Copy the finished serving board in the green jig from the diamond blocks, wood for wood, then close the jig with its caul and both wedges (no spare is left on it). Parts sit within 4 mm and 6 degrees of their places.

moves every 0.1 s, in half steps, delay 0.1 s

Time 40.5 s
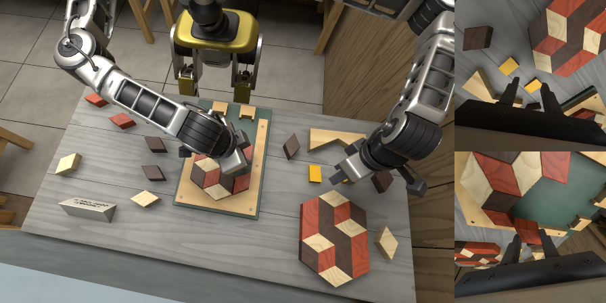C569 R508641302539591513468500595037e428592337 L569641287493600497410493457044e602584355

R499500499500500500500 L623504498503518492500
L600512497502514493500
L568522498500510494500
L537522498
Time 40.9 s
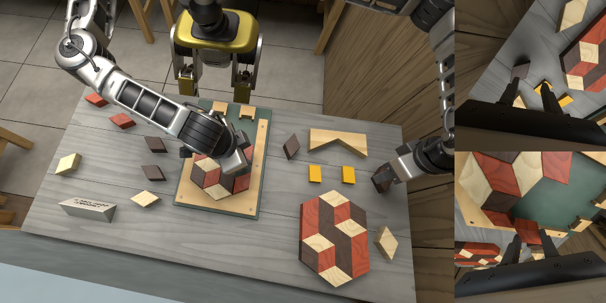C569 R508641302539591513468500595037e428592337 L595642287498600500405498470044e604584359

L514512500
hold
hold
hold
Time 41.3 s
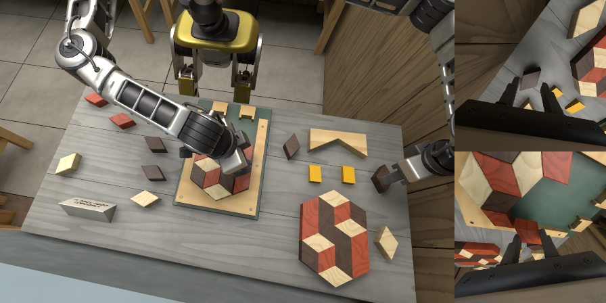C569 R507641302539591513468500595037e428592337 L600645287499600500404499472044e604585359

hold
hold
L499500499
hold
L499500499
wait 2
R501508501 L501516501501502499509
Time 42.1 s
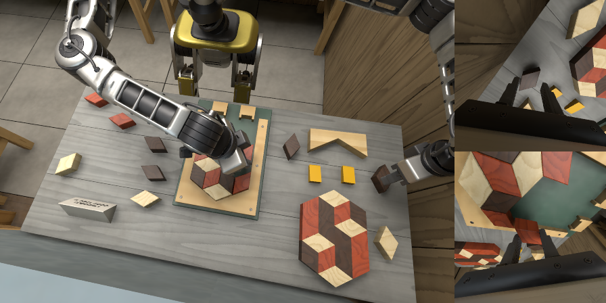C569 R508641302539591513468500595037e428592337 L600645287500600500404500472044e604585359

R503518503500498500500 L500532503
R503532503 L500538503
R501538501 L501534501
R503536500 L500526500
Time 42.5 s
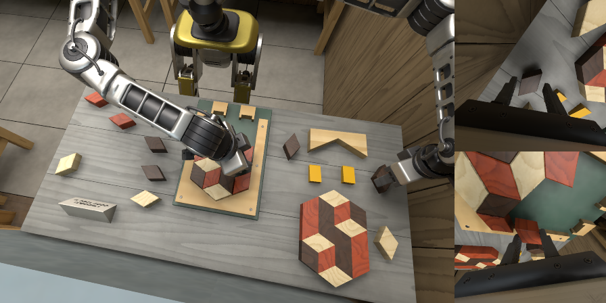C569 R508646303539591514467500594037e428594337 L600652287500600500404500472053e604586358

R506526500 L500516500
R506516500
R504508499
R501502499 L500500500
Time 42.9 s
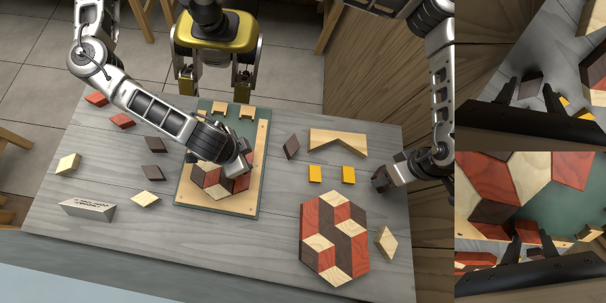C569 R509651303538591514467500594037e430597338 L600655287500600500404500472053e604587358

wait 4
L501500501
hold
hold
hold
R501500499500500500510 L501502499500500500460
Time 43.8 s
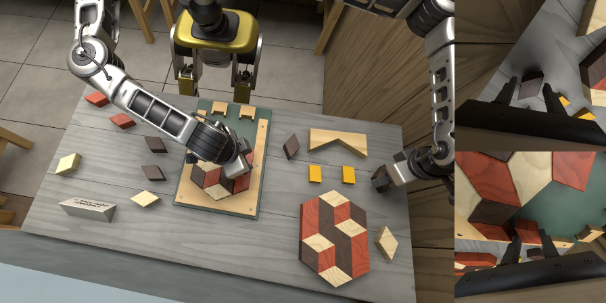C569 R509651302538591514467500594037e430597338 L600654287500600500404500472053e604587358

R501500499500500500507 L501502499500500500460
L500500500500500500460
L499500501500500500490
R499498501487500510500 L500500500500500500490
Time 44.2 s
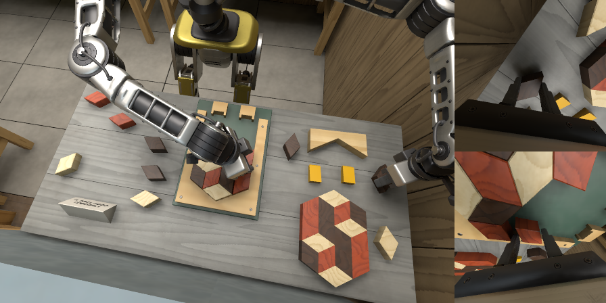C569 R509651302538591514467500594044e430597338 L600655287500600500404500472037e604587358

R499494501467502526500 L500500500500500500490
R501492501456506537500
R501492501454508539500
R499494493467506529500
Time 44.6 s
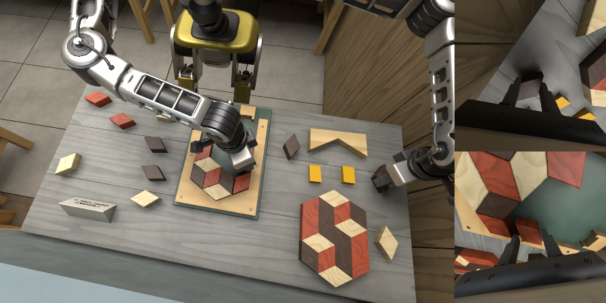C569 R509650303523597494467513594044e432590337 L600655287500600500404500472037e604587358

R496496484486504514500
R496500479
R498500477500500500500
R500500483 L500488500
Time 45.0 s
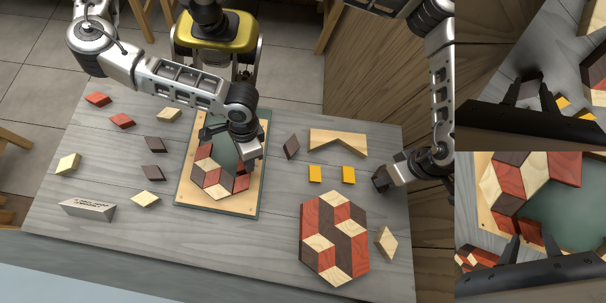C569 R508649300509597478468523592044e437585337 L600655287500600500404500472037e604587358

R500500489 L500466500
R499500496 L486444503500498500500
R497498506 L462428506500496500500
R494484508 L433434515500492500500
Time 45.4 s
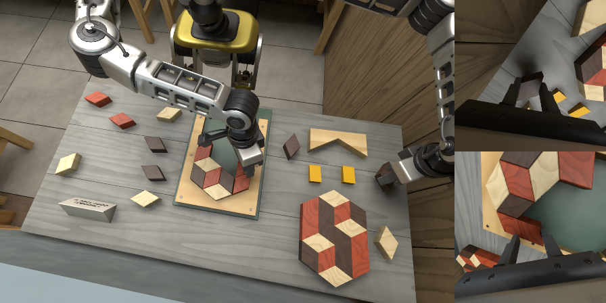C569 R508649297509597479468523592044e438585337 L599648287500600500404500472037e604586359

R491462508 L408454520500488500500
R467456518501498501500 L392476524500486500500e499492493
R432468536504496501500 L386490524501484501500
R403484549504496501500 L384496524501482501500
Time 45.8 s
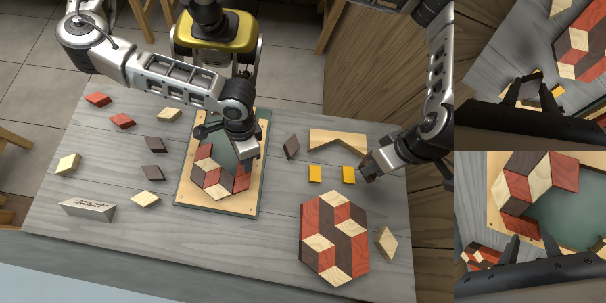C569 R505643300509597479467523592044e433581337 L581637291501600500407501464037e605584360

R392494558506496503500 L384500524501480501500
R389500558506494503500e435494510 L385500525500480500500e478496460
R387502559508494503500 L385500525500480500500e474494453
R386502560507494502500 L386498524499478501500e467498449
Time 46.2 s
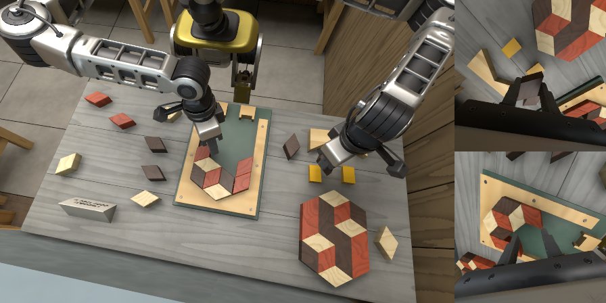C569 R483641311507598482464519591044e410577339 L555637297501600500413501452037e601583352

R386502560508494503500 L385500525500478503500e458500443
R389502560510494504500 L385502525501480501500e450500437
R387502559508492506500 L386500524501480501500e440500435
R386502560507492504500 L386500524500480500500e433500437
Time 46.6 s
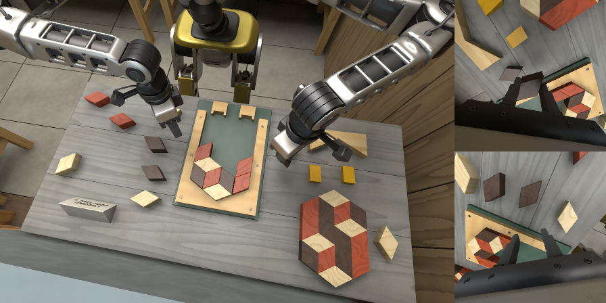C569 R459641324507599488459514590044e386576350 L530637302500600500421500439037e591583340

R386502560507494504500 L385500525499482501500e423498438
R387502559508494506500 L389502524499484501500e419500442
R387502559510494504500 L398506521499486501500e416504451
R387500559508494503500 L416514517501488501500e428506464
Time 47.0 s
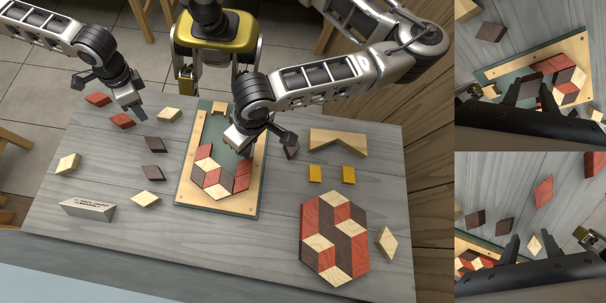C569 R434641337504600492454509588044e366576369 L506637307501600500430500429037e575583326

R386500560507494504500 L445524512501492501500
R390504559506494506500 L473522507
R397506555506494506500 L493512501499498501500
R413512545506496503500
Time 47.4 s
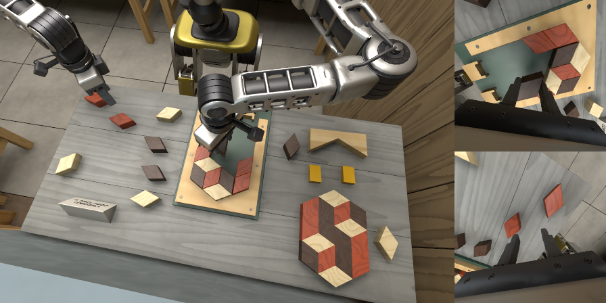C569 R410641350502600497450504587044e354580398 L492641310500600500434500424037e564585321

R440522530504498501500
R467522515503498503500
R486512505
hold
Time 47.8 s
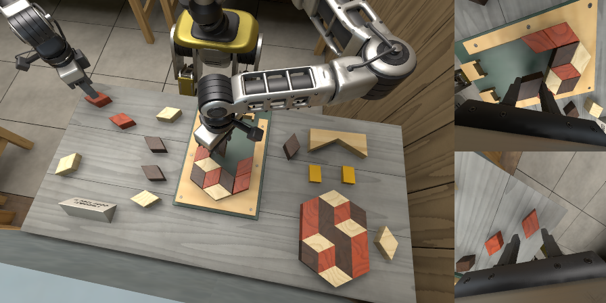C569 R397645357501600500448501585044e353583415 L492642310500600500435500424037e564585321

R500500500
hold
R501510499500500500509 L499504499
R501526499 L499512499501502499500
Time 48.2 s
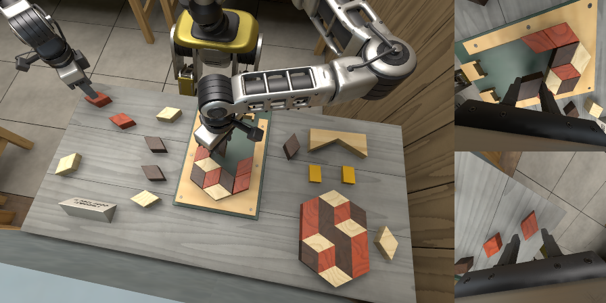C569 R396645357500600500448500585044e353583415 L492642310500600500435500424037e564585321

R500536500 L499524499
R499536499 L499534499500502500500
R500530500 L500536500
R500520500 L496532501
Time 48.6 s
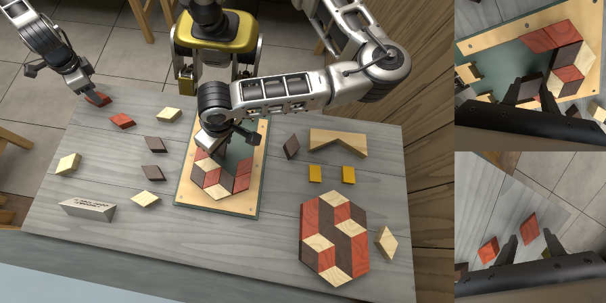C569 R396652357500600500448500585053e353584413 L492646310500600500434500425037e563587321

R500510500 L494522500
R500504500 L496512501
hold
R500500500 L499500501
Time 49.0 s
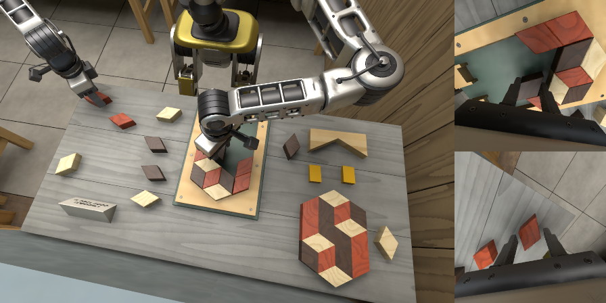C569 R396655357500600500448500585053e353584413 L491652310500600500434500425037e562590321

hold
hold
R500500500500498500460 L499500499500500500510
R500500500500498500460 L499500499500500500507
R500500500500500500460 L500500500
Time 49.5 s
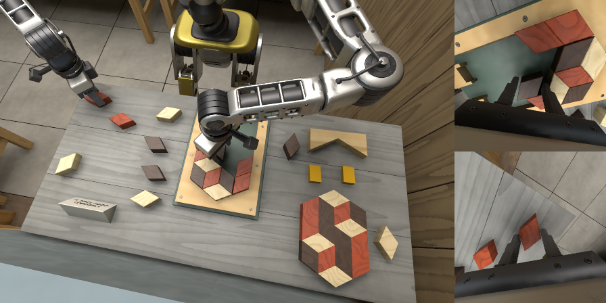C569 R396655357500600500447500585038e353584413 L491652310500600500434500425047e562590321

R500500500500500500490
R500492500500500500490 L500498500494500506500
R500476500500500500490 L500494500484500515500
R506456500 L501492501477500519500
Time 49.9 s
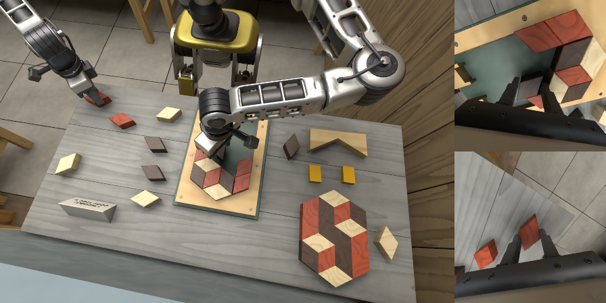C569 R396653357500600500447500585037e353584413 L491651310497600497434496425044e563590321

R514438495 L501492501477500519500
R533438485500494500500 L497494497484500515500
R560450475500486500500e503474428 L492498489493500507500e513502504
R575464469500482500500 L488500484e489498494
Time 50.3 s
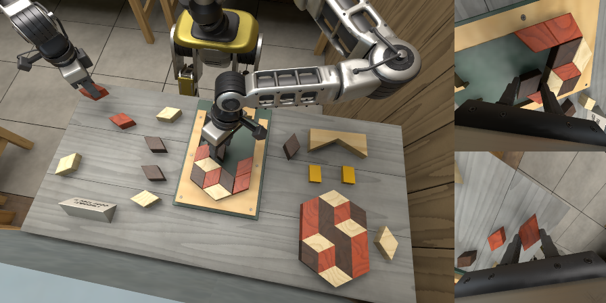C569 R401641355500600500445500583037e353583410 L491650310485597483436477427044e571590324

R584478466500480500500 L485500484
R588490465500478500500 L489500489
R588496465500476500500e539478390 L493500493
R588498465501474499500e551476395 L499500499
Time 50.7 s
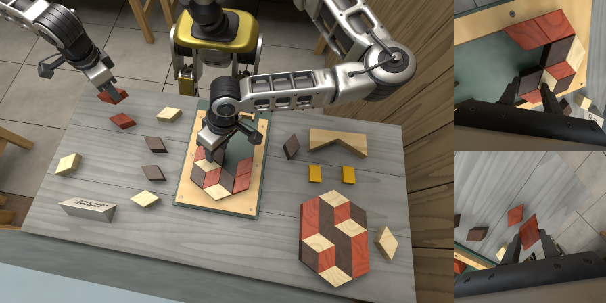C569 R420637347499600500432499573037e357577387 L488650307485597483436477427044e568590323

R588498465499472499500 L503496503
R588500465499472499500 L507484504
R588500465499472499500 L508464503500502500500
R588500465500472500500 L528456503503508497500
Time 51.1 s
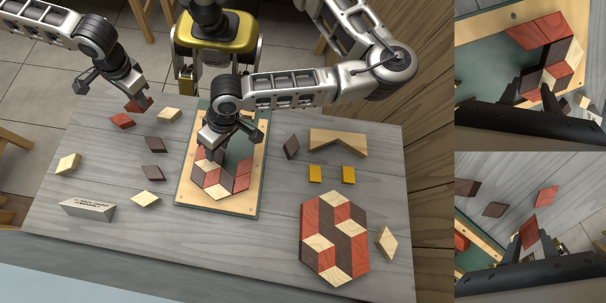C569 R439637340499600500418500558037e370574365 L489647307485597483436477427044e569590323

R588500465500472500500 L568464507506518494500
R588500465499474499500 L599478507509528492500
R588500465499474499500e580498448 L614492509509536489500
R588500465500474500500e583496453 L619500510510540487500
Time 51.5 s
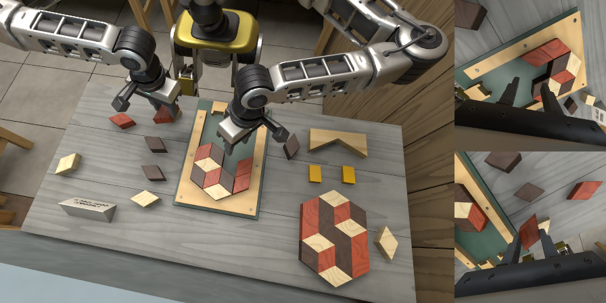C569 R459637332499600500408500540037e387574350 L505641308487599489424483438044e580586330

R587500466500476500500e584502460 L621502510510542485500
R581504469499480499500e578510469 L617504509507540485500
R571510470499484499500e570508477 L610506507506536486500
R553518477499488499500 L588512507506528489500
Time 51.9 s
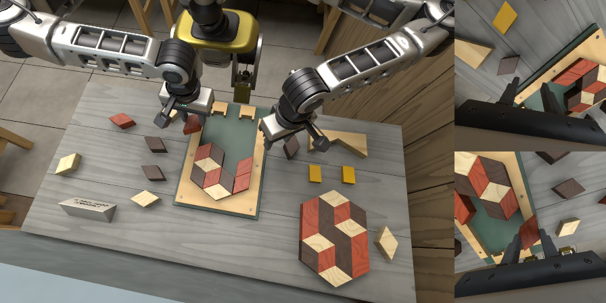C569 R477638325499600500403499524037e405574341 L531641310495600498408495462044e595584344

R531522486500492500500 L559520504503518492500
R514518495500496500500 L531520500
R504510499 L511510500500502497500
hold
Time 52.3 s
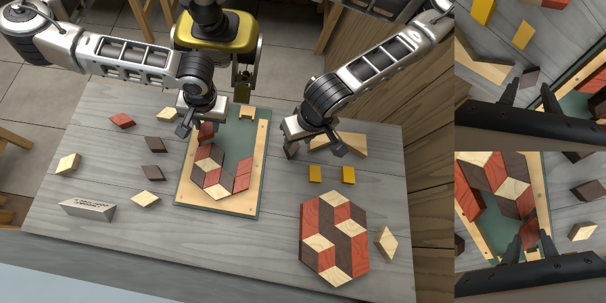C569 R483642322500600500402500518037e414577338 L542645311500600500404500473044e601585352

hold
hold
R500508497 L499518499501500501509
R500518494 L497534500500502503500
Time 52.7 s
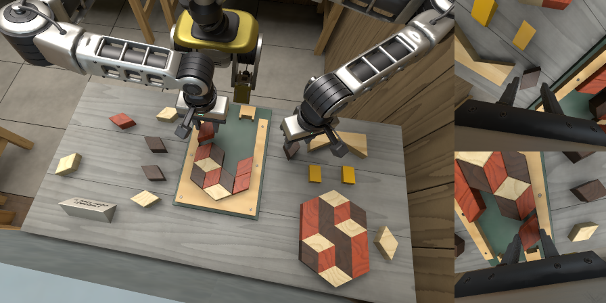C569 R483642322500600500402500519037e414577338 L542645311500600500404500473044e601585352

R500530494 L499542501
R499536499 L500536500
R496534499 L500526500
R493526496 L500516500
